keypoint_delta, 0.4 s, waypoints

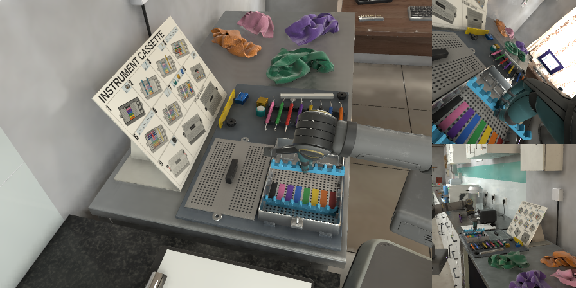R 141 567 535, 0 100 0, 28 0 96, 7, tips 12 28 104, 17 47 106, 4 48 105. Base. Camera 642, -7 67 74, 99 11 0

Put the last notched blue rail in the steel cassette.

R502505500497500507494500494t502519493i500486494m500495497 B500500500
